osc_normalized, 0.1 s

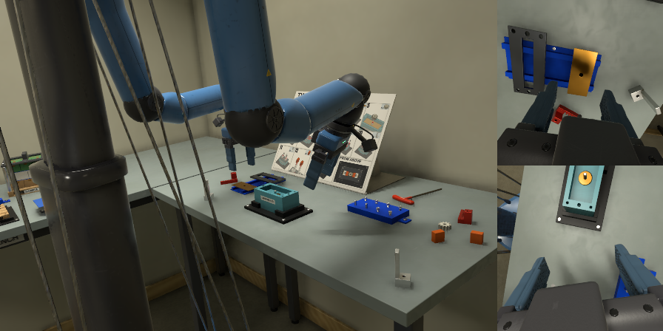R 400 -125 919, -8 40 -91, 98 20 1, 93. L 485 226 886, 0 0 -100, -98 18 0, 62. Base. Camera -410 -699 1238, 68 68 -27, 68 -72 -10

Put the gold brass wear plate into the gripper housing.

[0.000, 0.000, 0.000, 0.000, 0.000, 0.000, -0.99, 0.000, 0.000, -0.019, 0.000, 0.000, 0.000, -0.23, 0.000, 0.000, 0.000]
